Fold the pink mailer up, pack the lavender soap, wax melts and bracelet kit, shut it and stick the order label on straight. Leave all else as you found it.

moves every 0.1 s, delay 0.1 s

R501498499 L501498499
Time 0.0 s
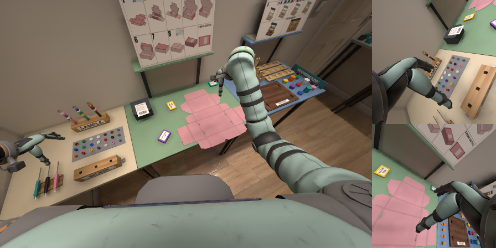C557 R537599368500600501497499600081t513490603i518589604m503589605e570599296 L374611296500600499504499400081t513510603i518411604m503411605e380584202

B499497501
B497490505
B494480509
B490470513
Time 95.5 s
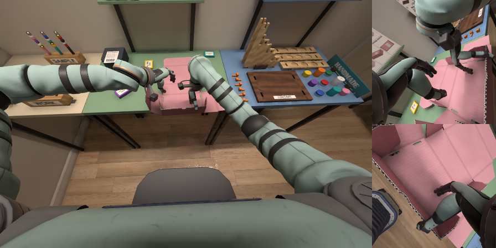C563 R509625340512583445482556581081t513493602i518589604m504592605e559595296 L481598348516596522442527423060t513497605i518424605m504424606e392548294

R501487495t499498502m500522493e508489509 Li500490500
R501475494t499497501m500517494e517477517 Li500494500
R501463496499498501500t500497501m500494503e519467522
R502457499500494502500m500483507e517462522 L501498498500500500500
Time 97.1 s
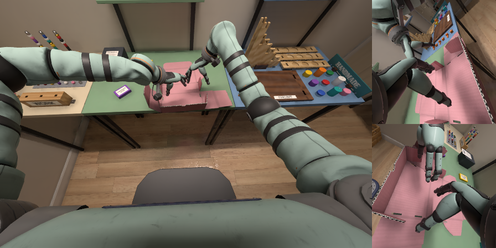C563 R514608365513598485404516522081t513490603i518589604m504590605e560581305 L490608351501598519412509454079t513507604i518415606m504415606e406540302

R507503519507476509500 L514517503501515509500e530494513
R509506518506478508500 L513524503500514508500e531502512
R513515512504485505500 L508534501500509505500e522517508
R514524506503493502500 L504540498501504502500
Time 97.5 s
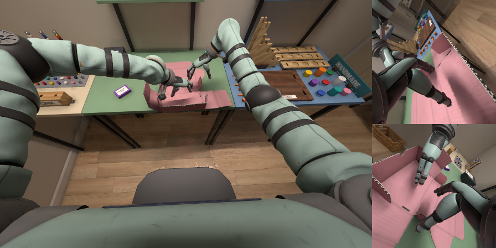C563 R518614372505600493400505496081t513490603i518589604m504590605e556572308 L495622352495598519405501470079t513507604i518415606m504415606e417541307

R508525501 L501535497501501501500
R501520499 L500525498
R499511498 L500518498
R500502497 L500514498
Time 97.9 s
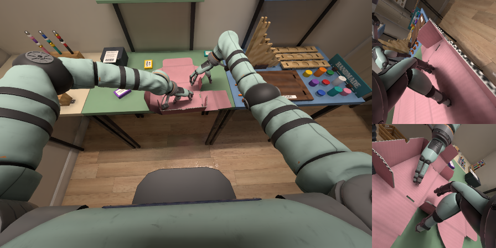C563 R520621373505600494400505495081t513490603i518589604m504590605e555572308 L495632352494598520404500470079t513507604i518415606m504416605e420551307

L499508498
Lm500499500
R500500500 L499508499
Lt502499501m501499500
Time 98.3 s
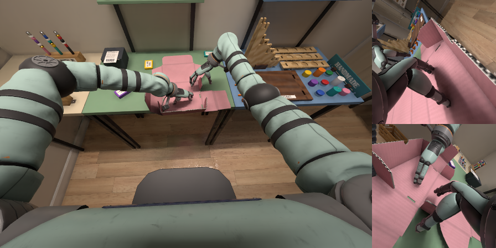C563 R520621373505600495400505495081t513490603i518589604m504590605e555572310 L495632353495598520405501470080t511508604i517415606m503416605e420552308

Rt500507501i500497501m500497500 Li502500500m501498500
Rt500509501i500495501m500495500 Lt503498501i502500499
Rt499508501i500495501 Li502498500m501499500
Rt499506500i500497500m500495500 Lt502494501i501501500m501501500
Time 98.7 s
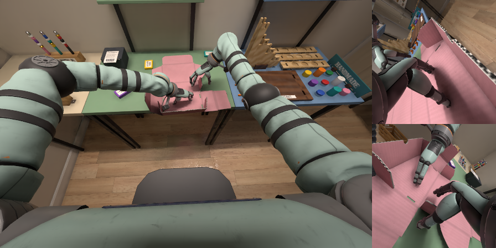C563 R520621373505600495400505495073t513498604i518582606m504586605e555572309 L495632353495598520405501470080t511508604i517415606m503416605e420551308

Rt500505500i500501499m500495500 Lt501490502i501504501m500503500
Rt500505500m500495500
Rt500506500i500503498m500495500 Lt502492502m500501500
Rt500506500i500503498m500495500 Lt502494502i501504501
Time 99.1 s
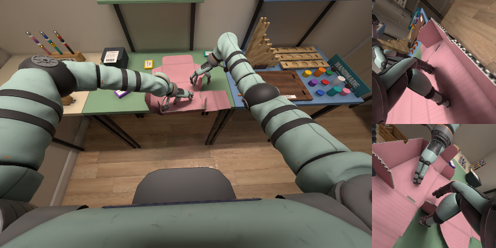C563 R520621373505600495400505495062t513505604i517579607m504579605e555572310 L495632353495598520405501470079t511507604i516414605m503417605e420551308

Rt500505500i500508498m500495500 Lt502495502i501503501
Rt500505500m500495500 Lt502496501m500499500
Rt500504500m500495500 Lt502497501i501502501
Rt500504500m500495500 Lm500498500
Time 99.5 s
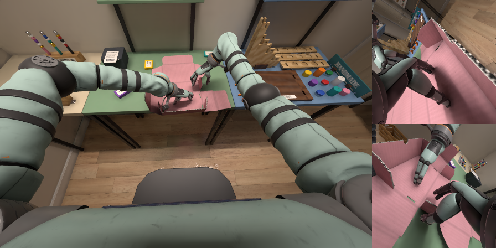C563 R520621373505600495400505495058t513509604i517586605m504574605e555572310 L495632353495598520405501470079t511507604i516415605m503417605e420551308

Rt500504500m500495500 Lt502497501i501501500
Rm500495500 Lt502498501
Rt500503500m500495500 Lt502497501
Rt500503500m500495500 Lt502496501i501501500
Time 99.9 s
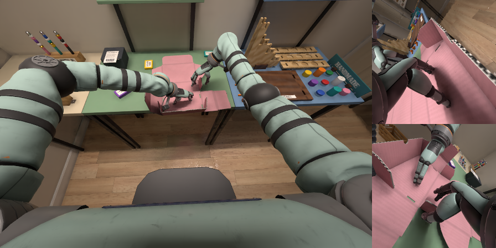C563 R520621373505600495400505495052t513513605i517587605m504568605e555572310 L495632353495598520405501470079t511508604i516416606m503418605e420552308

Rm500495500 Lt502494502i501502501m500499501
Rt500503500m500495500 Lt502493502
Rm500495500 Lt502494502
Rt500502500m500495500
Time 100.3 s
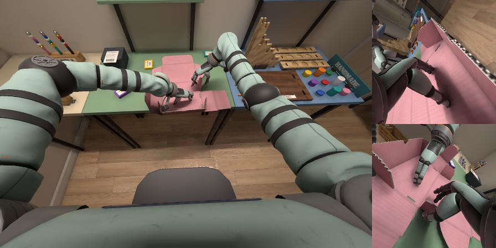C563 R520621373505600495400505495045t513516605i517587605m504561605e555572310 L495632353495598520405501470079t511507604i516415606m503417605e420552308

Rt500503500m500495500
Rm500495500 Lt502494502
Rt500503500m500495500
Rt500503500m500495500
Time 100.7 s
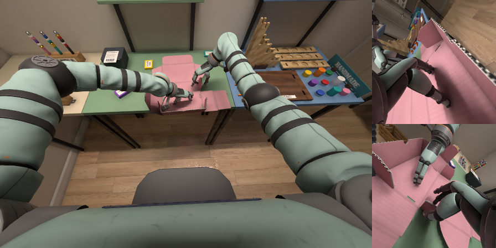C563 R520621373505600495400505495040t513519605i517587605m504556605e555572310 L495632353495598520405501470079t511507604i516415606m503417605e420552308

Rt500503500m500495500 Lt502493502i501504501
Rt500503500m500495500
Rt500503500m500495500
Rt500503500m500495500 Li501503501
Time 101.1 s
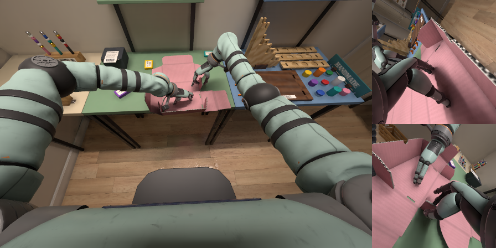C563 R520621373505600495400505495034t513522605i517587605m504550606e555572310 L495632353495598520405501470079t511507604i516415605m503417605e420552308

Rt500503500m500495500 Lt502494501
Rt500503500m500494500 Lt502495501
Rt500503500m500495500
Rt500503500 Li501502500
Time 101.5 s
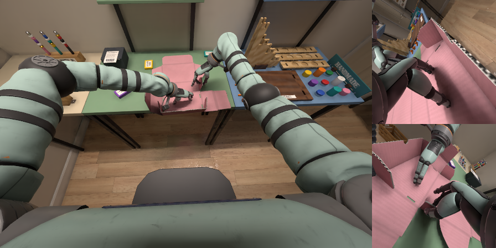C563 R520621373505600495400505495027t513525605i517587605m504544606e555572310 L495632353495598520405501470079t511508604i516415606m503417605e420551308

Rt500504500 Lt502496501m500499500
Li501501500
Rt500501499i500499500m500498499 Lt502496501m500498500
R499499500500499500500t500507498i500495502m500496498 Lt502496501i501499500
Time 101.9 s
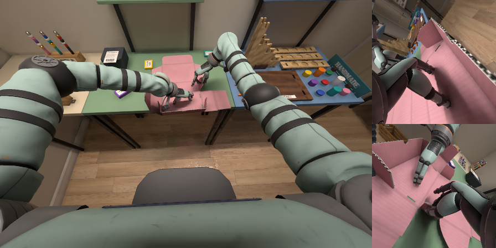C563 R519621373505600495400505495025t513527605i517587605m504543606e555572310 L495632353495598520405501470079t511508604i516416606m503417605e420551308

R497499500501499501500t501512495i500491502m500494496 Lt502497501
R498499497503499501500t501514495i500490503m500494497
R500499493504500500500m500493496
R501500489505500500500i500496501m501491496
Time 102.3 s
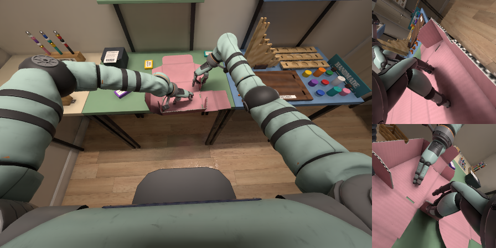C563 R519621372505600499400505494016t513531603i517577607m503543606e557577307 L495632353495598520405501470080t511508604i516415605m503416605e420551308

R502502486506500501500
R503504485506500501500t501510497
R503506485506500501500i500499500e509526481
R502508485507500501500
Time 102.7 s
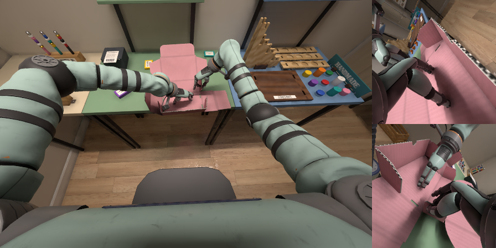C563 R519622366503599511400504494015t512531603i517574608m505542606e563590300 L495632353495598520405501470080t511508604i516415605m503416605e420551308

R502510485507500501500
R502512487506500501500t504510496
R502514489506500500500
R502514491505500500500
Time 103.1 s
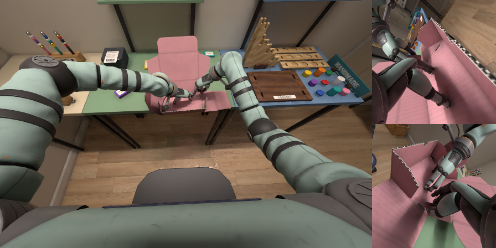C563 R520626361502597522400504495015t512531603i517574608m505542605e566599292 L495632353495598520405501470080t510508604i516415605m503416605e421552309

R503512493505500501500
R503510496504500500500
R502509497502500500500
R501509499
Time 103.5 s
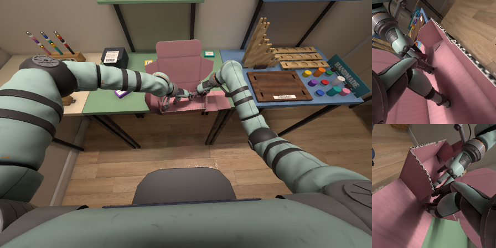C563 R520629360502596527400503495015t513531603i517574608m505542605e567603287 L495632353495598520405501470080t510508604i516415605m503416605e421552309

R501510500t504511496m499491495
R501510500
R501509501
R501510501
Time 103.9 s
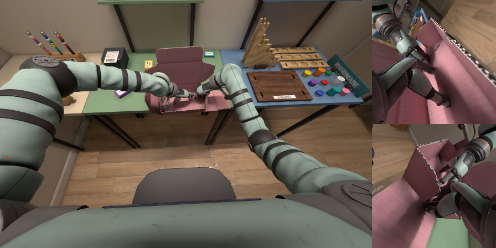C563 R520631360501596528400502495015t513531603i518574608m507541605e567604286 L495632353494598520405501470080t510507604i516414605m503416605e421552309

R502512501t501512496m497494498
hold
R501512501499501498500
hold
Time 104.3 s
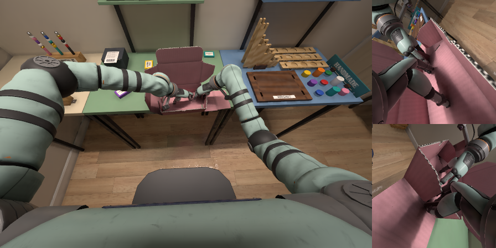C563 R520631360500596528400501495015t512531603i516574608m503542606e567604286 L495632354494598521405501470080t510507604i516414605m502416605e421552310

hold
R501511503 L499492501
L498476501
L499465502t501500500m501499500
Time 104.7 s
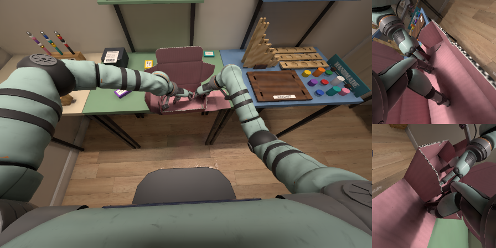C563 R520631359499596528400501495014t512531603i516574608m503542606e567604286 L495627353494598520405500470078t512506604i517415606m503415605e419548309

L498463500
L492466493498497498500
L484470485496492495500
L476475477495488492500
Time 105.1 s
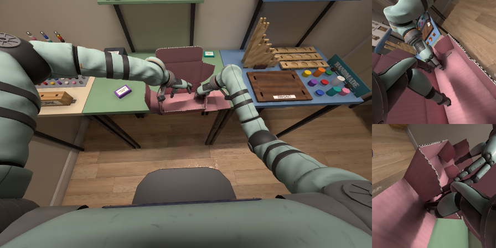C563 R520631359499596528400501495014t512532603i516574608m503543606e567604286 L490611348498599517407504462079t512506604i517415606m504415605e411538306

L470480470494485490500
L466485466494484490500
L465489466494484491500
L463495467496485492500
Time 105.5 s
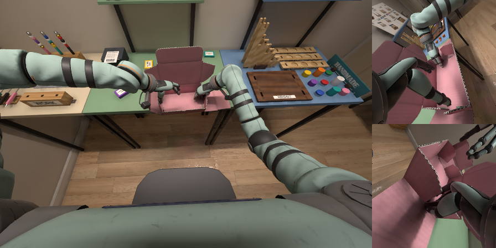C563 R520631359499596528400501495014t512532603i516574608m503543606e567604286 L477605335507599511418512443079t512506604i517415606m504415605e391538294

L461501468499487494500
L459505470501488496500
L458509473501488497500
L458513479501488496500
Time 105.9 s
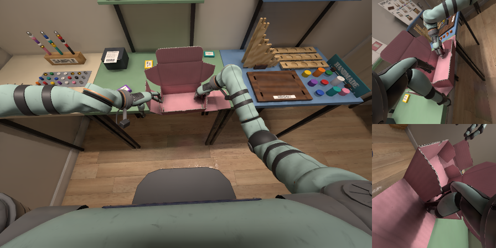C563 R520631359499596528400501495014t512532603i516574608m503543606e567604286 L459607322513598514432519429079t512506604i517415606m504415605e374543274

L458516484501487495500
L459521490501486493500
L464524495501485492500
L479519503501482493500e495517482
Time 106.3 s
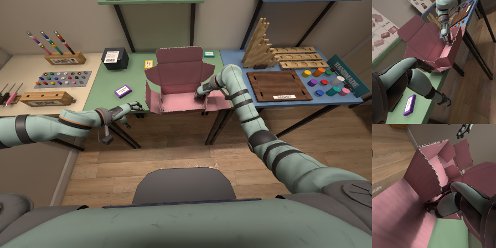C563 R520631360499596528400501495014t512532603i516574608m503543606e567604286 L441617317520596520455527415079t512506604i517415606m504414605e366547255

L495511510502478494500
L504506514502477495500
L508504515502477496500
L511504515502476496500
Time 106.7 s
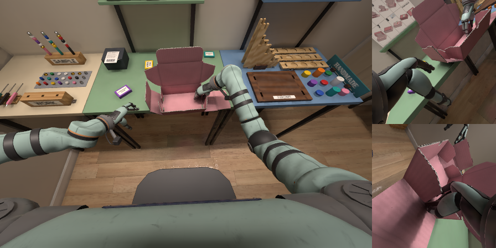C563 R520631360499596528400501495014t512532603i516574608m503543606e567604286 L442620323519594530489532406079t512506604i517415606m504414605e368559256

L514503514502476496500
L518502515501476497500
L520500514501477498500e532550521
L515499509500486500500
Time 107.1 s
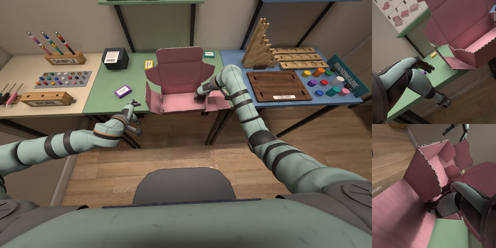C563 R520631359499596528400501495014t512532603i516574608m503543606e567604286 L448620328513592537522533408079t512506604i517415606m504414605e377580263

hold
hold
L501500501500500500500
hold
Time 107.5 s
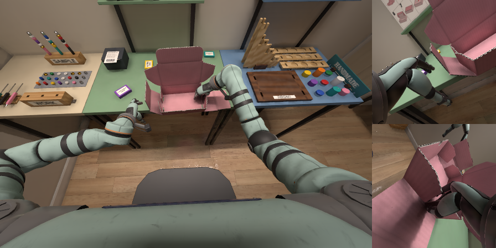C563 R520631359499596528400501495014t512532603i516574608m503543606e567604286 L449620328512592537524533409079t512506604i517415606m504414605e380583264

L503499501t500496500m500503500
L511495502i500502499m500505500
L519491504i500502500
L523489504t500499500i500503499
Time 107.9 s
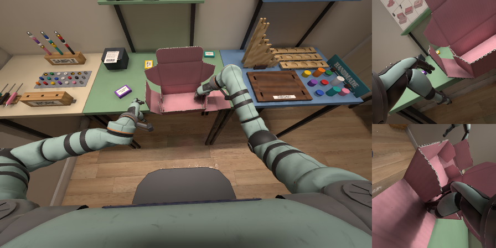C563 R520631359499596528400501495014t512532603i516574608m503543606e567604286 L454618329512592537524533409072t512502604i517417605m504419605e383586267

L523488504e519512515
L525489504e521512516
L526492503i501501500e525515514
L527495504e526515513
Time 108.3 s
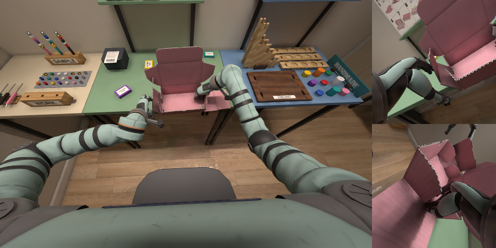C563 R520631359499596528400501495014t512532603i516574608m503543606e567604286 L465614330512592537524533409071t512503604i517419605m504419605e393592273

L526498506i501501501e525513512
L519498510e519506512
L510498515e510499511
L506500518e506495511
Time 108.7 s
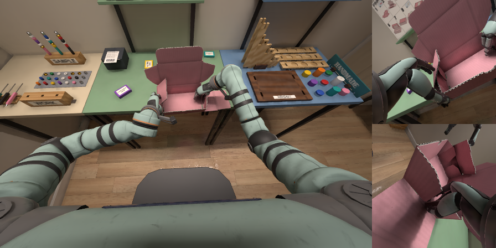C563 R520631359499596528400501495014t512532603i516574608m503543606e567604286 L472613334512592537524533409070t512502604i517419606m504419605e401595278

L505503519e505494510
L504504517i501500500e504495508
L504506515e504496507
L505509513t503496501
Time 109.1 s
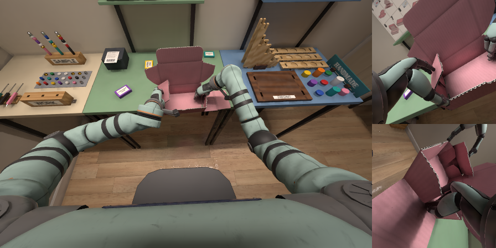C563 R520631360500596528400501495013t512532603i516574608m503543606e567604287 L474613341512593536523533408073t509505603i518420606m504419605e404593283

L505512510t504495501
L503513507t507495502
L502513506t508496502
L502513506t510497502
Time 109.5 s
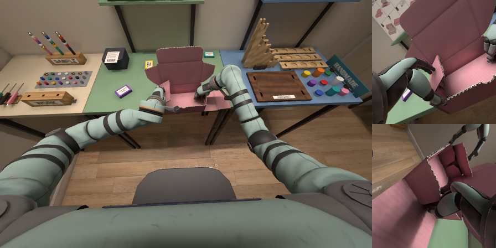C563 R520631360500596528400501495013t511532603i515573608m503543606e567604287 L475613342512593535523531408069t507501604i518420606m504419605e404592284

Lt510499501i501499499
Lt511501501
Lt506500500
Lt503500500i500499500
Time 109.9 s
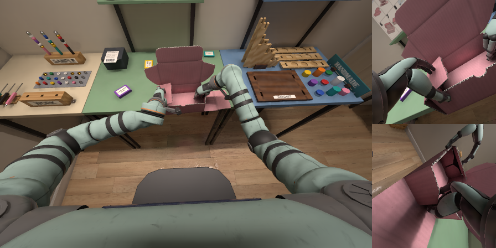C563 R520631359499596528400501495014t512532603i516574608m503543606e567604286 L475616342512593536523533408070t517502605i519419605m504419605e404593283

Lt501499500i499500500
Lt499499500
Lt498499500
L501501501t497499500i499501501m499500501
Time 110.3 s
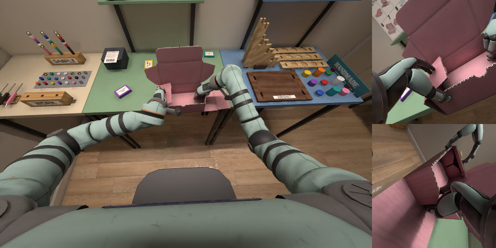C563 R520631359499596528400501495014t512532603i516574608m503543606e567604286 L475616342512592537523533409070t517502605i518419605m504419605e404593283

L502505501t497499500
L504508502t497499500
L504510502
L503511502t498499500
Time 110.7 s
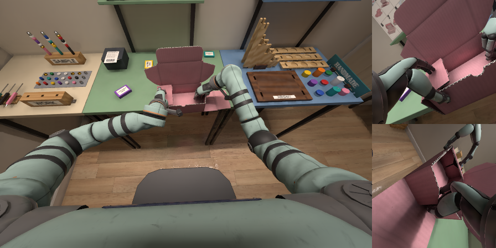C563 R520631360500596528400501495014t512532603i516574608m503543606e567604287 L476618342511592538524535409071t513502605i517420606m502416605e406594283

L502513502m501502501
L501514503m501504501
L501513504i501500499m501506502
Lm501508503
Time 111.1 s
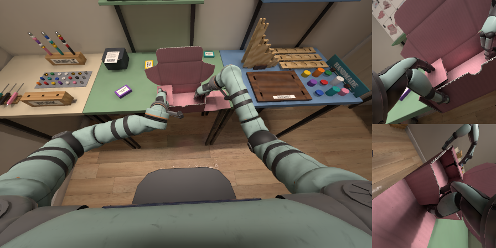C563 R520631360500596528400501495014t511532603i515574608m503543606e567604287 L476619342510591540524537410074t512502604i518418605m503413603e406595283

Lm501509504
Lt500499500i500502500m501511504
L502511505t500500501m501512504
L504510506i500501501m501513504
L507510506495502499500t500499500m501514504
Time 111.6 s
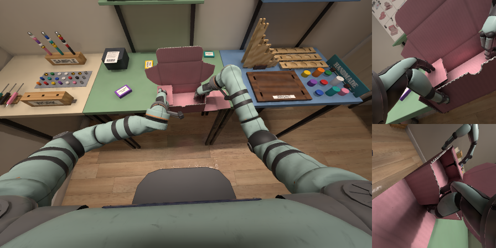C563 R520631360500596528400501495013t511532603i515574608m503543606e567604287 L477619342510591541524538411074t512503605i518419605m502414604e407596283

L509510506t501499500i500504500m502507502
R502511503 L510511506t501492501i500508500m502507501
L508512505495502498500t502482502i499514501m502511501e502497504
L506513503t502478501i500515500m502513501e499496503
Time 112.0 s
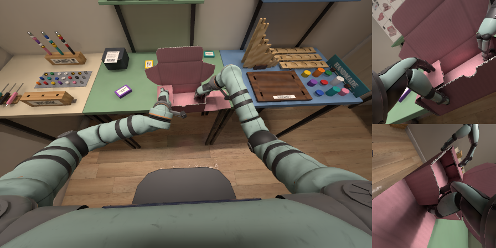C563 R520631360500596528400501495013t511533603i515574608m503543606e567604287 L479619343510591541524538410073t511501605i517421605m502411604e409596284

L503514502t502487501i500511501m502511501
L501515503t502495501i501508501m502510502
Lt502498500i500508501m501510502
hold
